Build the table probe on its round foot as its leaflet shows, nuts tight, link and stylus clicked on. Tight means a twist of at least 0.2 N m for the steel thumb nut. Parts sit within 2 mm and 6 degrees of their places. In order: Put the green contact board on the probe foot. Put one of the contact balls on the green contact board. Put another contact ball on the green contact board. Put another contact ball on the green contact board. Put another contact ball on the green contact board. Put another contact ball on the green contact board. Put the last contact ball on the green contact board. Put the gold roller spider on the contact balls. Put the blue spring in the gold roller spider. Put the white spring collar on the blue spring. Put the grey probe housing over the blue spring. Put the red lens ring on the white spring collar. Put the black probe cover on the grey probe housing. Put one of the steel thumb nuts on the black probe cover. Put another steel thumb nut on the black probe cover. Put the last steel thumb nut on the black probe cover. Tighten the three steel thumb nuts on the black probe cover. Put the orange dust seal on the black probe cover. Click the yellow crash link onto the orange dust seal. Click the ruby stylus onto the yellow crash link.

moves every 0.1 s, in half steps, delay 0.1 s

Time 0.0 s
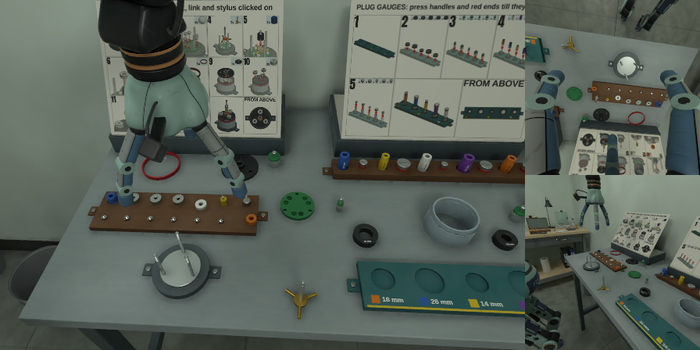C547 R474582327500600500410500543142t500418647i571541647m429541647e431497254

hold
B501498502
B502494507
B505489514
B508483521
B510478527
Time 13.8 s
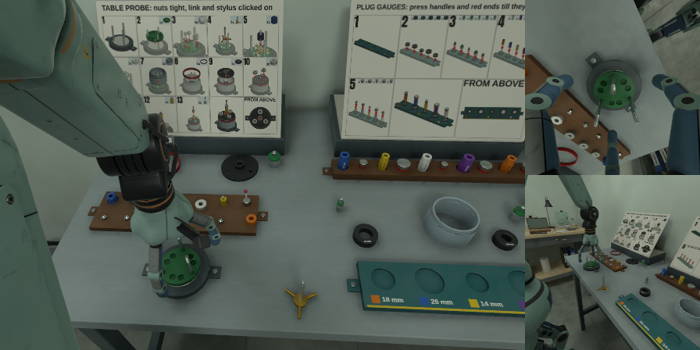C547 R460631327500600500407500462122t500431647i560534647m440534647e467501273

R503476528500504500500t500505500i490494500m510494500
R504482527500504500500t500506500i490494500m510495500
R504486527t500507500i490494500m510495500
R503488525500502500500t500508500i490494500m510494500
R504492524500504500500t500508500i490494496m510494497
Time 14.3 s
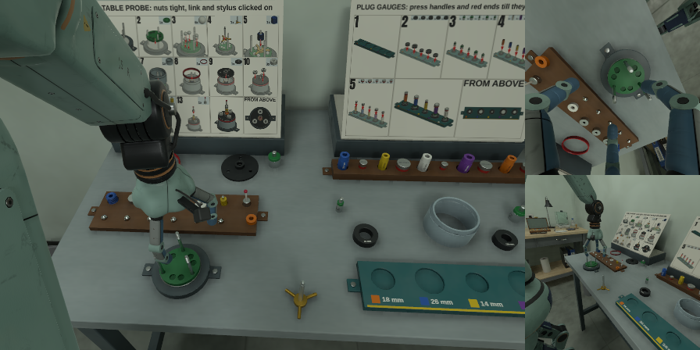C547 R461625334500600500406500465094t500440647i545526647m454527647e468501273

R506494523t500509500i490494492m510494493
R504494524500502500500t500509500i489494488m510494489
R503494523500502500500t500510497i490494489m510494488
R504494524500504500500t500512492i490495493m509494492
R504496527t500512489i491495497m509495496
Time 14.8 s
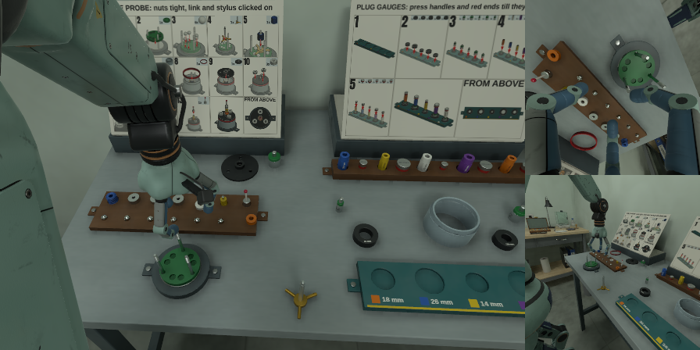C547 R462623341500600499405500467060t500454646i529516635m470517636e468502277

R504498530501504499500t500512489i490494499m509495499
R504502533501504499500t500510493i495497500m505498500
R505510534500504500500t500508497i496497500m504498500
R505526531500504500500t500506499i498499500m503498500
R504540527500504500500t500505500m503498500
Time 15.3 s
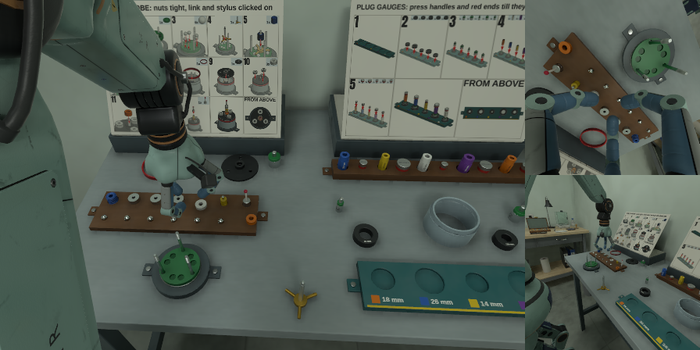C547 R463623349500600499404500471032t500472633i518510633m481511633e468505282

R503552517t500505500
R503560508t500503499m501499499
R501560501t500504498i496498498m503498498
R501556499t500501499i499499499m502499499
R500546497t500503499i496497498m505498498
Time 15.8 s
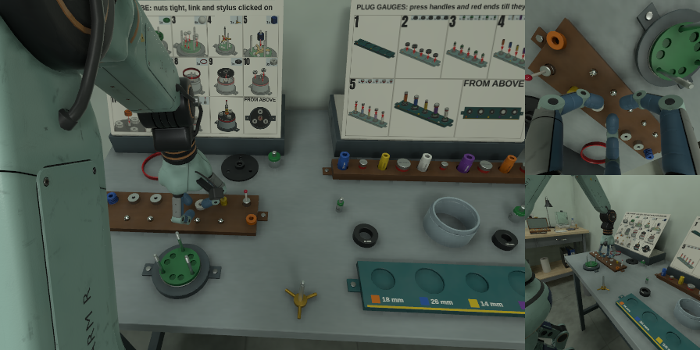C547 R464637353500600499404500473023t500478632i516509632m484509632e468512293

R499534499t500500501i500500501m501500500
R499518499t500503499i497498498m503498498
R500506500t500501501i503502501m497502501
Rm497502502
Ri503502502
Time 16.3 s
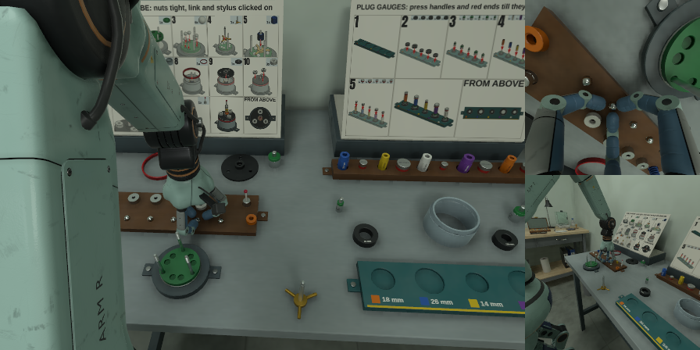C547 R464645353500600499404500473017t500481631i513507631m487508630e467516297

Rm498501501
R500506500
R500512497t500505500i496498500m504497500
R500510497
hold
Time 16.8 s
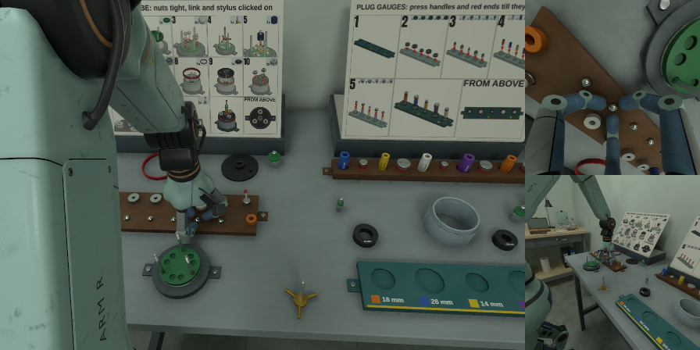C547 R464646353500600500404500473020t500482632i516509632m484509632e468516298

R500510500500500500500t500503501i497498501m503498501
Rt500503501i497498501m503498501
Ri497498501m503498501
Rt500503501i497498501m501500501
Rt500500499i498499499m502499499
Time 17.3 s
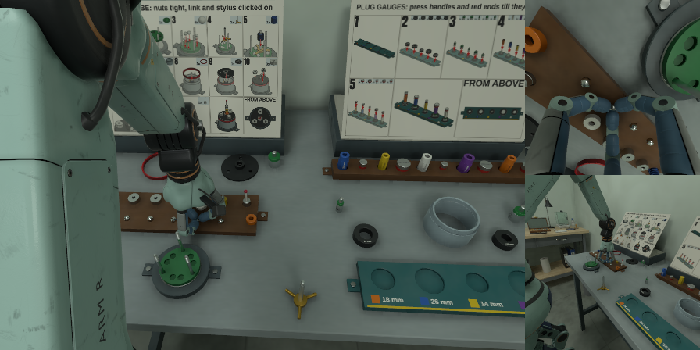C547 R464646353500600500404500473007t500489632i510506632m490506632e468516298

Rt500501499i497498498m503498498
hold
Rm504498498
R500504500t500502499i496498498
R500486500i495498497m505498497
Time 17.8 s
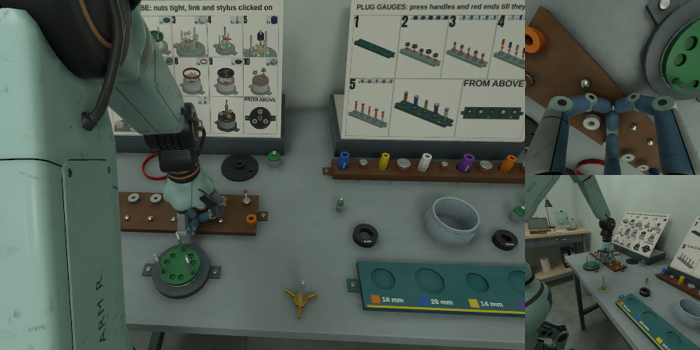C547 R464646353500600500404500473007t500489631i510505631m490505631e467516298

R499460499500502500500t500503498m506497496
R497432492500510500500t500504498i494497496
R496420479500520500500i493497495m507496495
R496432465500532500500t500505497i492496495m508496495
R497450455500542500500i492496494m508496494
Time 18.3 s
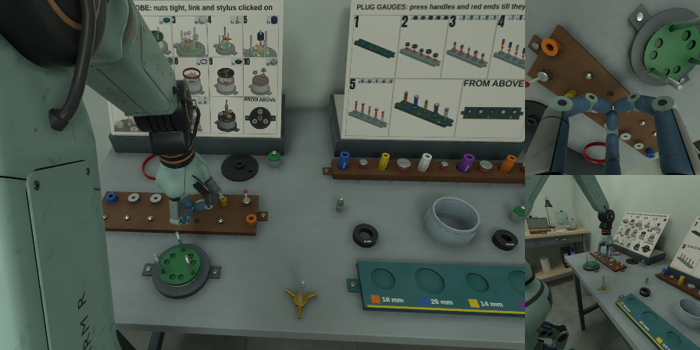C547 R463633350500600500402500480007t500489631i510505631m490505631e468509289

R496462448499548501500t500506496i491495493m509495493
R497466446499550501500i490495493m510495493
R496468448497550500500t500507495i490495492m510494492
R497466449499548499500m511494492
R495466449500548500500
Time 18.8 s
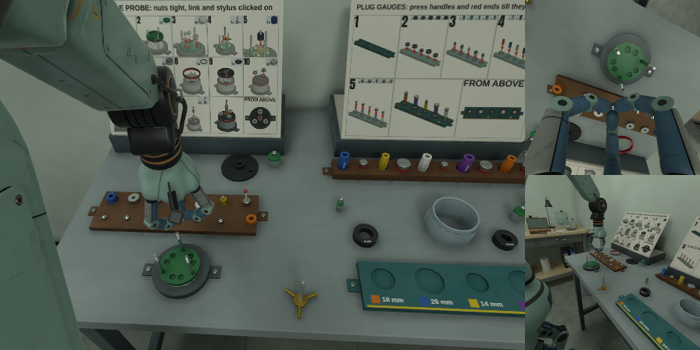C547 R463622337500600500403500524007t500489631i510505631m490505631e468500273

R495468446499548501500
R496474448497548500500
R497486449497546500500
R499522465499534501500
R500560480500522500500
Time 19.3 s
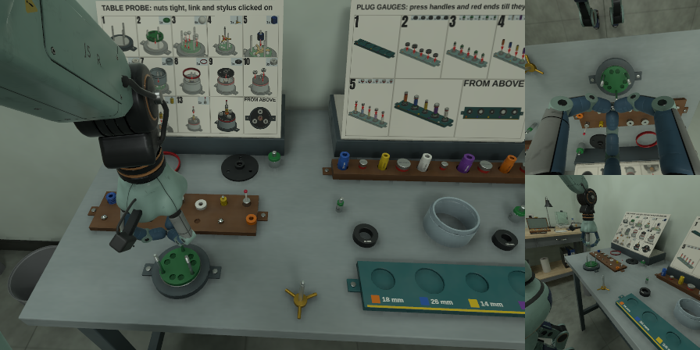C547 R462615322500600500423500564007t500489631i510505631m490505631e469495257

R500588494
R500598500500502500500
R501584501
R501560499500500500500
R501532499
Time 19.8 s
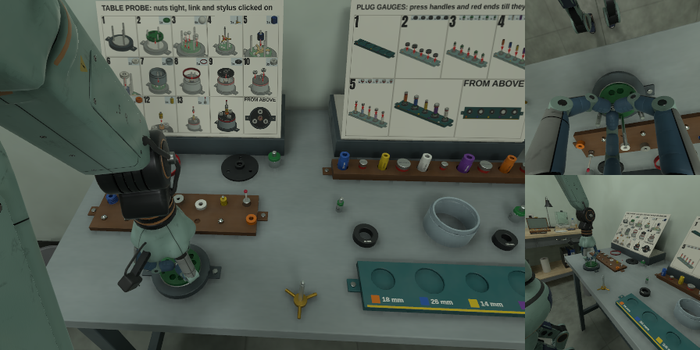C547 R462636320500600500430500572006t500489631i510505631m490505632e468501273

R500510500
hold
hold
R499502499
R499506499
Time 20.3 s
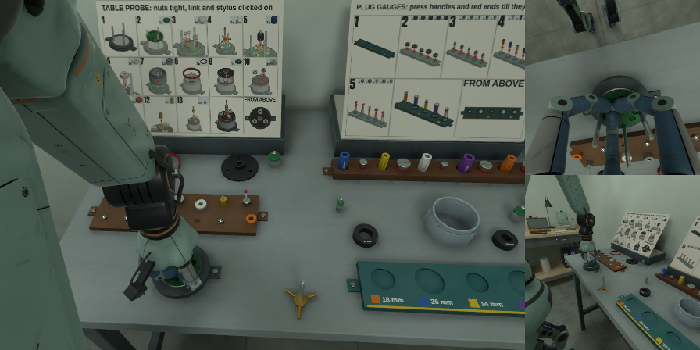C547 R462640320500600500430500572006t500489631i510505631m490505632e467502277

R499508499
R500508497
R500506497
Rt500505497i492496495m508496494
Rt500502499i497499498m503498498
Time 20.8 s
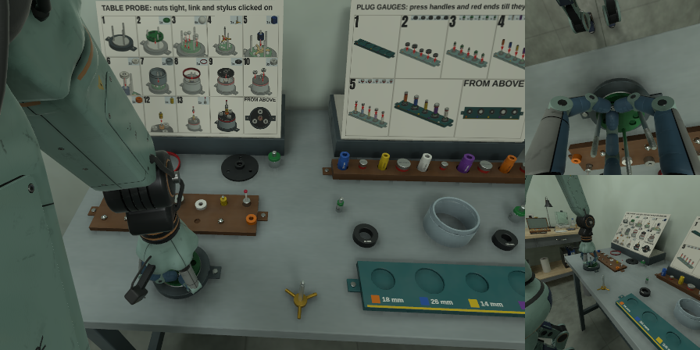C547 R462642319500600500430500572006t500489631i510505631m490505632e467503278

Rt500499500i501501500m499500500
Rt500497500i503502500m497502500
Rt500497500
Rm497502500
Rt500498501i501501501m498501501
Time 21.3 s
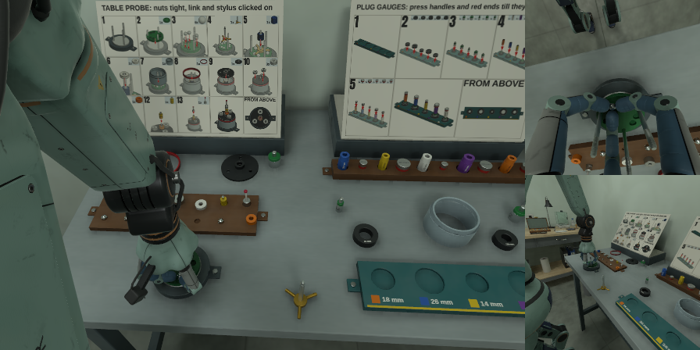C547 R462642319500600500430500571012t500486631i512507631m488507631e467503278

Ri501501501
Rm499501501
hold
Rt500499500
R500496500t500496500i503502500m497502500
R500476500
R499450501
R497424500
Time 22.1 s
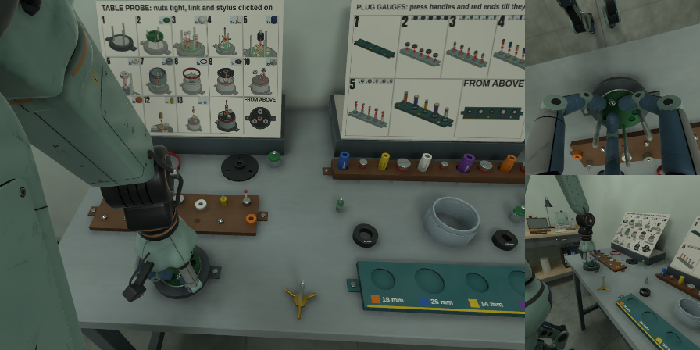C547 R461638319500600500430500572021t500481632i516509632m484509632e467502276

R497414503500502500500
R493432527500514500500
R484462558500528500500
R477496582499540501500
R471520593499546501500
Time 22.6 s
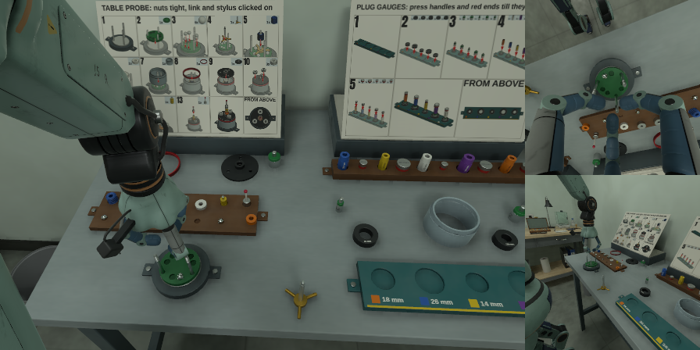C547 R459622328500600500441500581022t500481632i516510632m484509632e468498265

R471530593500546500500
R471534590501546499500
R476546578503540500500
R483560559501530501500
R491566534501516501500
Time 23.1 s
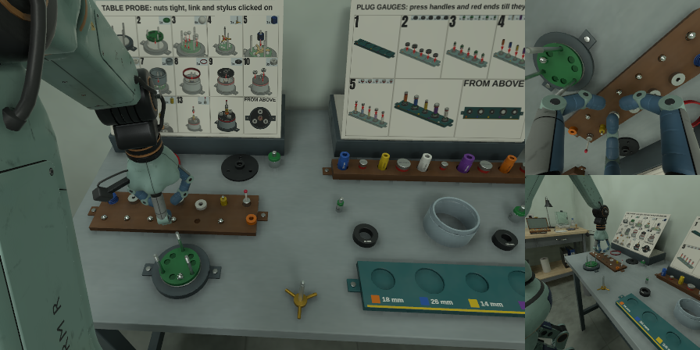C547 R452632351500600499478501598022t500481632i516510632m484509632e464508287

R497560511
R500548500
R501534499
R501518499
hold
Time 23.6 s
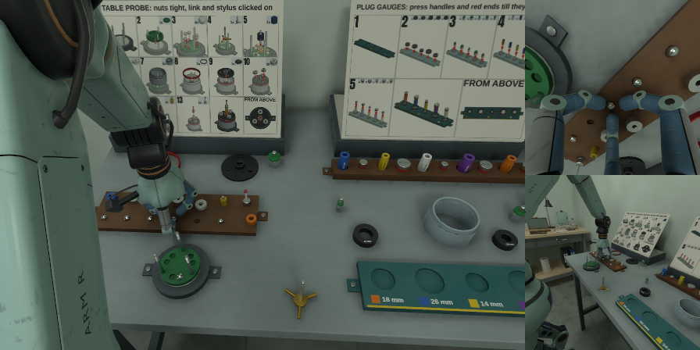C547 R451645353500600500482500598022t500481632i516510632m484509632e462516297

hold
hold
R501506499
R503512497t500506500i496497500m504498500
hold
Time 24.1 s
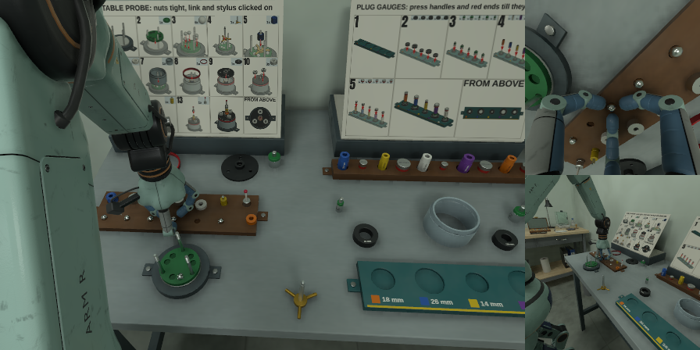C547 R451646353500600500482500598022t500481632i516510632m484509632e462517298

hold
Rt500503501i497498501m503498501
Rt500503501i497498501m503498501
Ri497498501m503498501
Rt500503501i497498501m503498501
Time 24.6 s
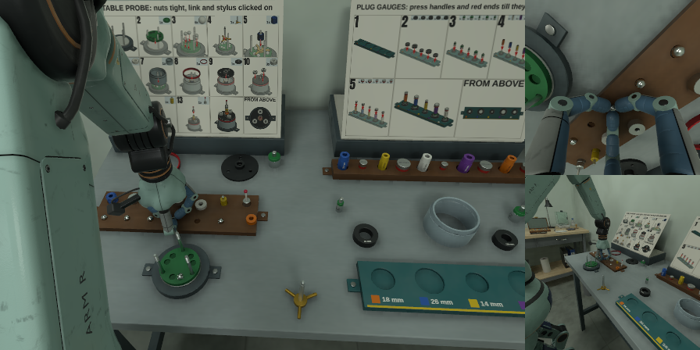C547 R451646353500600500482500598008t500489632i511506632m489507632e462517298

Rt500500499i498499499m501499499
Rt500501498i497498497m503498497
hold
Rt500502499
R500502497i496498498m504498498
R500484497
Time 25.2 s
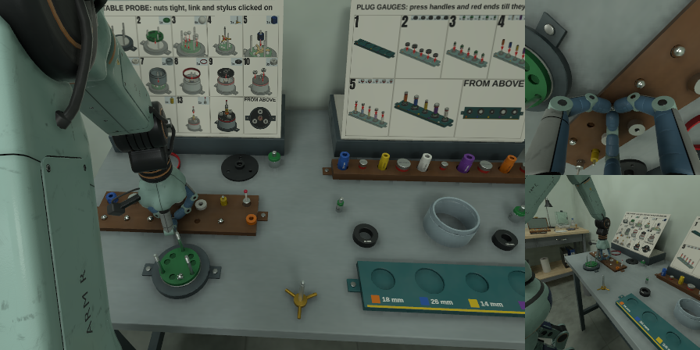C547 R451646353500600500482500598007t500489631i510505631m490506631e462517298

R500460494t500503498i495497497m505497497
R506434486500492500500t500504498i494497496m506497496
R514418475500480500500i493497495m507496495
R524416459500468500500t500505497i493496495
R531426446499460499500i492496494m508495494
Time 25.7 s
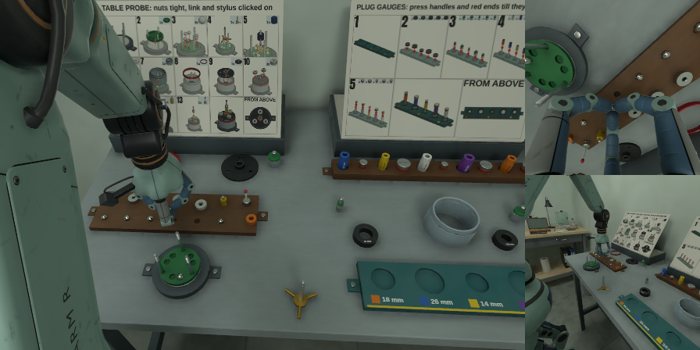C547 R453633350500600501475499597007t500489631i510505631m490506631e464509288

R537428441499456499500t500506496i491495494m509495494
R537430438497456500500i491495493m509495493
R534442438497456500500t500507496i490495493m510494493
R530466445499460499500t500507495i489494492m511494492
R520522466499474499500
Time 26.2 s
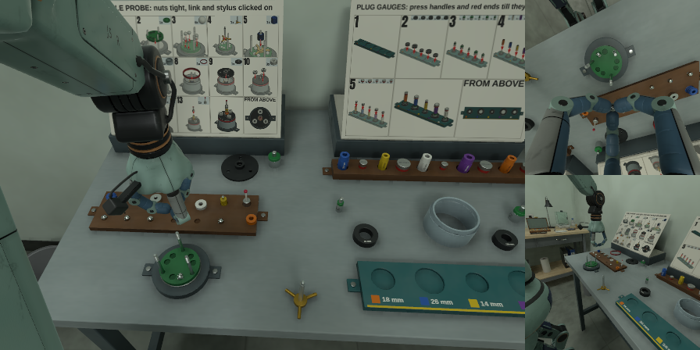C547 R462614334500600500439499579006t500489631i510505631m490506631e469498266

R509574489
R504598501
R501596501500500500500
R501582499
R501562496
